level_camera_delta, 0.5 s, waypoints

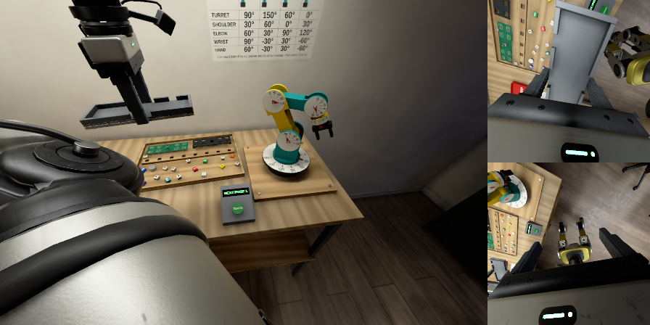R 284 -53 145, 0 100 0, 71 0 -71, 110. L -205 147 319, 0 100 0, 29 0 -96, 71. Base. Head 45 43. Camera 482, 0 68 73, 100 0 0

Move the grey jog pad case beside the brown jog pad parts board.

R500500499 L492689503500511500489 B500500500 E500500
